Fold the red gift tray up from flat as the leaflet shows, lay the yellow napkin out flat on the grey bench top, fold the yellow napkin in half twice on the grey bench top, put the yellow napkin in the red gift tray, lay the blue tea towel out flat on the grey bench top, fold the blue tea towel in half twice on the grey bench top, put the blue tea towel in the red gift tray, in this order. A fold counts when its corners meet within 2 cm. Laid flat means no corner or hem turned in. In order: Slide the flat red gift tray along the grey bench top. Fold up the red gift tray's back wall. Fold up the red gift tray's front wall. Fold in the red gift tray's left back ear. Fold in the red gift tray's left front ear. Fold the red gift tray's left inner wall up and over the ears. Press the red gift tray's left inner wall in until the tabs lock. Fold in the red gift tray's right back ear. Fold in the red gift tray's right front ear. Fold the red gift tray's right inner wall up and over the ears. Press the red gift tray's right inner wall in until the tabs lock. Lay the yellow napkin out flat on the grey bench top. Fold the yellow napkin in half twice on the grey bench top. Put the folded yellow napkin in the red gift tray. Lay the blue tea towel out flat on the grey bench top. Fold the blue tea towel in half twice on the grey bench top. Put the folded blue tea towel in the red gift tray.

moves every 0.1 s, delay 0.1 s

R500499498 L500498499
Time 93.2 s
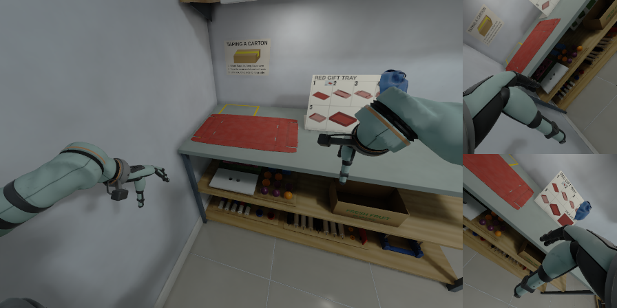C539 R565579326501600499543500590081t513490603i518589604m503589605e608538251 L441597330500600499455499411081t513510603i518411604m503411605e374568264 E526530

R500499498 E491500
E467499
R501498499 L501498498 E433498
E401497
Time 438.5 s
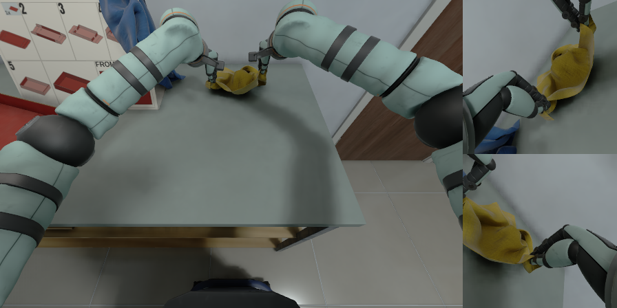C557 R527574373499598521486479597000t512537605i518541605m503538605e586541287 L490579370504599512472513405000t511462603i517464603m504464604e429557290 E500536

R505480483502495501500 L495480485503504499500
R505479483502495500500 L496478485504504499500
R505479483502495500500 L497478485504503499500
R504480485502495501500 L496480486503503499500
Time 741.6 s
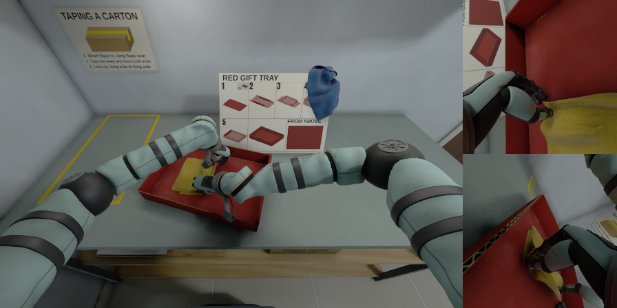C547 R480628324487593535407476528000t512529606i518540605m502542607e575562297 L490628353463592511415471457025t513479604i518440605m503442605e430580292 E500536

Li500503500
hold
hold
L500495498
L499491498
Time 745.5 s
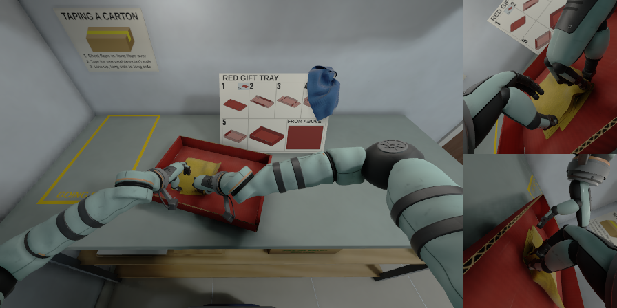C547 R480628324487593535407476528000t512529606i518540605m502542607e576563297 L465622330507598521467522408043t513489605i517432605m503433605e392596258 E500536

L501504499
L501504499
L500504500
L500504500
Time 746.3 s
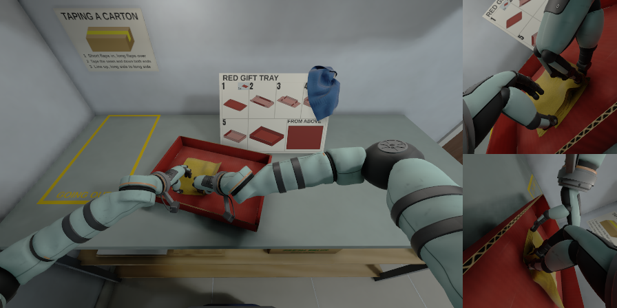C547 R480628324487593535407476528000t512529606i518540605m502542607e576563297 L465627330507598521467522408043t513489605i517432605m503433605e393598256 E500536

hold
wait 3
L501499500
hold
hold
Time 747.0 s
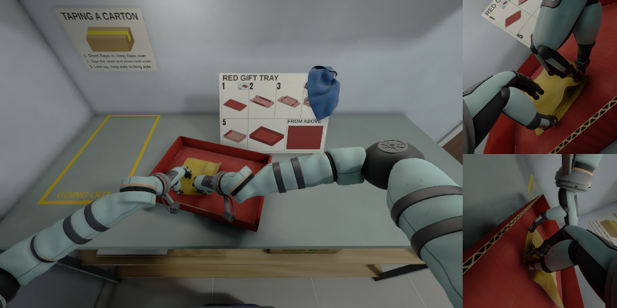C547 R480628324487593535407476528000t512529606i518540605m502542607e576563297 L465628331507598521467522408043t513489605i517432605m503433605e393598256 E500536

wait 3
L501499499
L501500499
hold
L500500499
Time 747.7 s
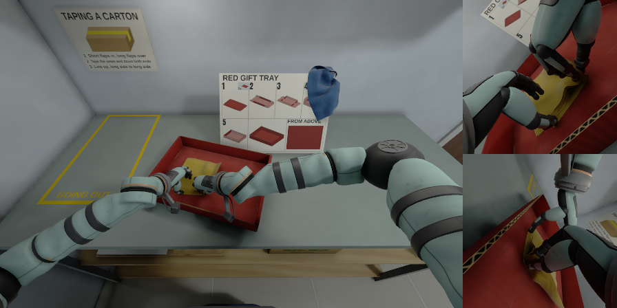C547 R480628324487593535407476528000t512529606i518540605m502542607e576563297 L465628331507598521467522408043t513488604i517432605m503433605e393598256 E500536

Lt500501500
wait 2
L500499500
L498499501t499502500
L496500501
L495500500
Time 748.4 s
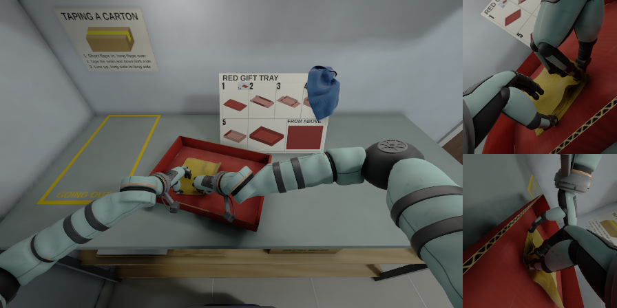C547 R480628324487593535407476528000t512529606i518541605m502542607e576563297 L464628331507598520467522408043t514489604i517432605m503433605e393598256 E500536

L495499500
L495499501t498502500
L495500501
L496500500t497502500
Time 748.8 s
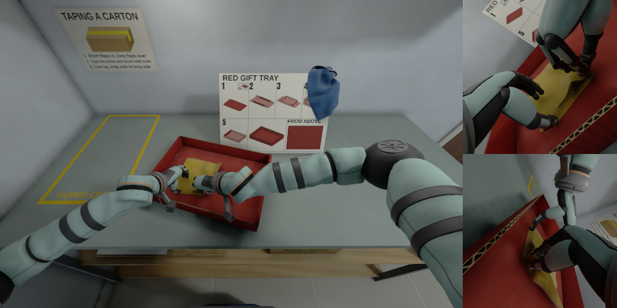C547 R480628324487593535407476528000t512529606i518541605m502542607e576563297 L462628332507598521467522408044t514489604i517432605m503433605e391597255 E500536

L496499500
L495499501
L495500501
L495500501
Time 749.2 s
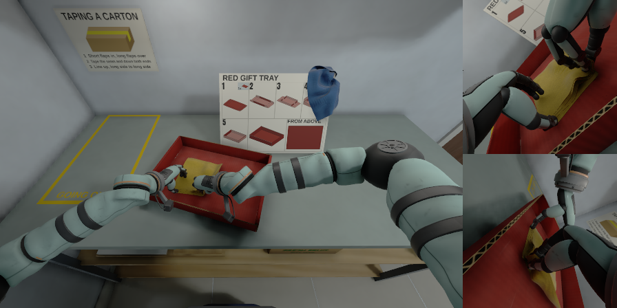C547 R480628324487593535407476528000t512529606i518541605m502542607e576563297 L460628332507598520467522408044t513489604i517432605m503433605e390596255 E500536

L495500501
L495499501
L495499500t497502500
L498500500t497501500
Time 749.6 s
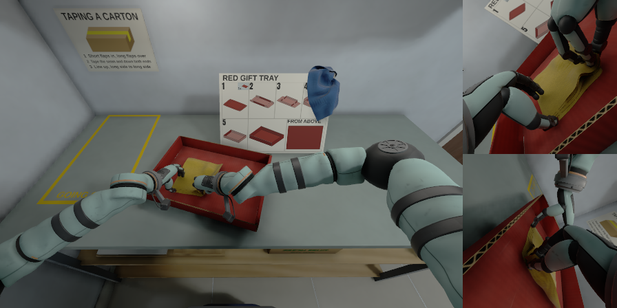C547 R480628324487593535407476528000t512529606i518540605m502542607e576563297 L458628333507598520467522408044t512490604i517432605m503433605e389595254 E500536

Lt499501500
hold
Lt499500500
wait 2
L500496498
L501493497
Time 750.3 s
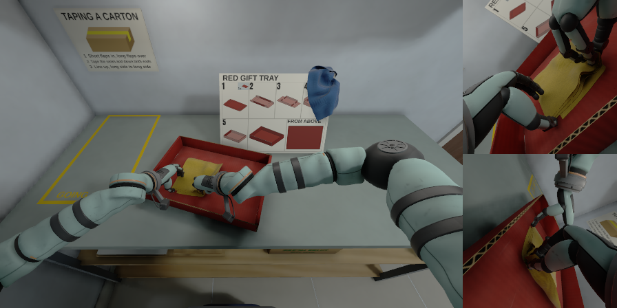C547 R480628324487593535407476528000t512529606i518540605m502542607e576563297 L457628333507598520467522408045t511490604i517432605m503433605e389594254 E500536

L506492495t501499500
L510493493
L511496494
L510500496
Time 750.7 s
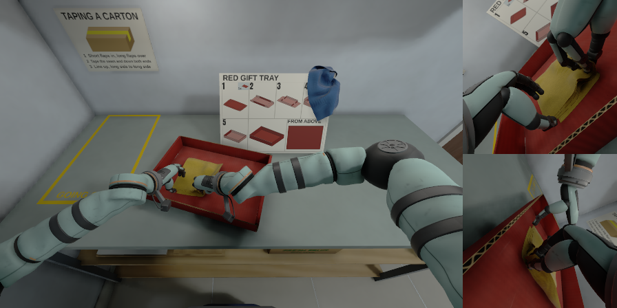C547 R480628324487593535407476528000t512529606i518540605m502542607e576563297 L460626331507598521467522408044t512489604i517432605m503433605e389595254 E500536

L507503498
L503504499
L501503499
L500502499
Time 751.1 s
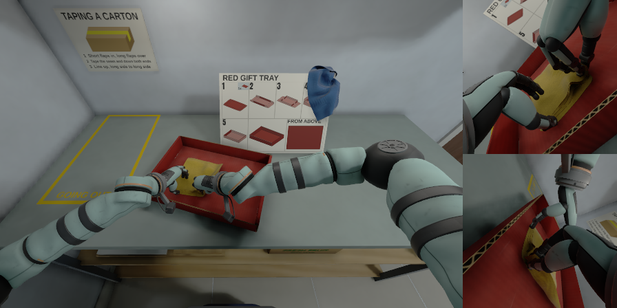C547 R480628324487593535407476528000t512529606i518540605m502542607e576563297 L462628330507598521467522408044t512489604i517432605m503433605e391597254 E500536

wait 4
L501500500
hold
Lt501500500
hold
hold
hold
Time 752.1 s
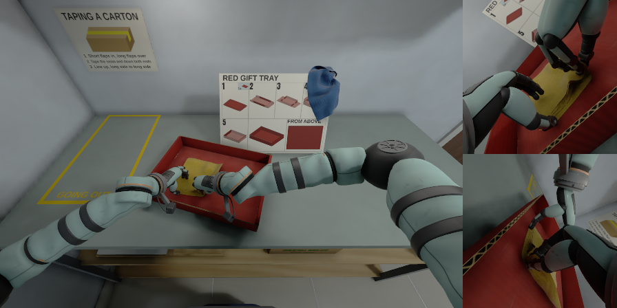C547 R480628325487593535407476528000t512529606i518540605m502542607e576563297 L462628331507598520467522408044t512489604i517432605m503433605e391597255 E500536

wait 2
R502499499
R504499498
R506498497
R506498496
R506499496
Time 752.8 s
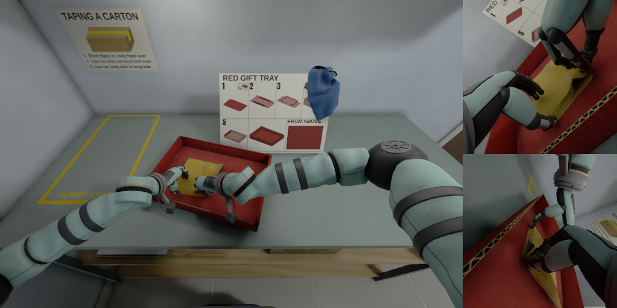C547 R482628324487593535407476528000t512529606i518541605m502542607e578563296 L462628331507598520467522408044t513489604i517432605m503433605e391597255 E500536

R505499497e503497499
R506499497 Lt501500501
R506499497
R506499497
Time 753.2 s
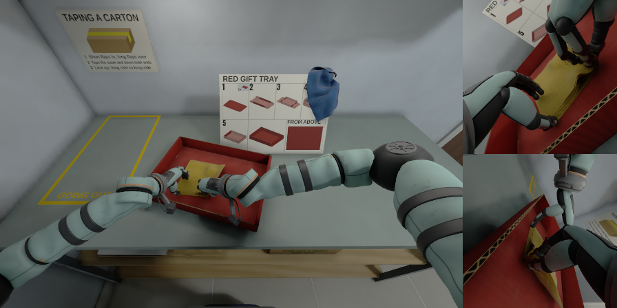C547 R484628323487593535407476528000t512529606i518540605m502542607e579563296 L462629331507598520467522408044t513489605i517432605m503433605e391597255 E500536

R505498497 L501500499
R505498498
R505498498
R506498497
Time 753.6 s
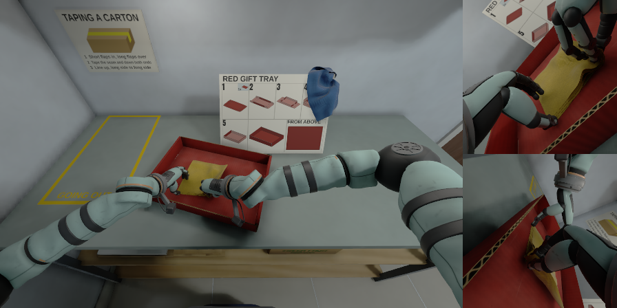C547 R486628322487593535407476528000t512529606i518540605m502542607e581563296 L462628331507598520467521408043t513489605i517432605m503433605e391597255 E500536

R505498497 Lt500501499
hold
R501499499 L501499499
L501499499
hold
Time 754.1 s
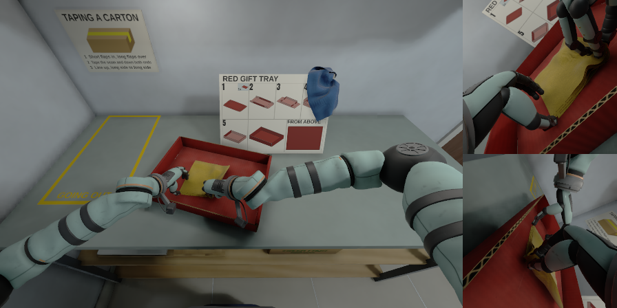C547 R488628321487593535407476528000t512529606i518540605m502542607e583563295 L462629331507598520467522408044t512489604i517432605m503433605e391597255 E500536

L501500499
hold
Rt502523492i498491496m502492496
Rt502511496i499503500m501502498 Lt501501501
Rt501497498i500513501m501512499
Rt501492499i501516501m500515499
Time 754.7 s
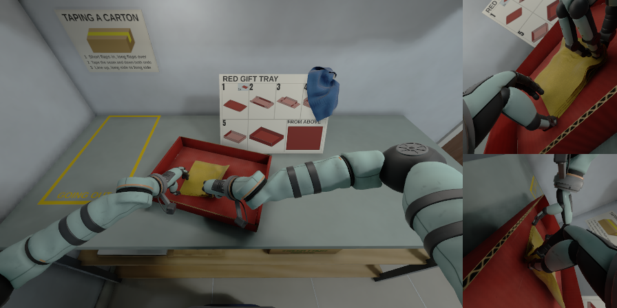C547 R488628321487593535407476528001t512530606i517543606m504544607e583563295 L462629331507598520467522408044t512489604i517432605m503433605e391597255 E500536

Rt500488499i501517499m500515498
Rt500492500i500509499m500508499
Rt500497500i500503500m500502500
Ri500499500 Lt501502500
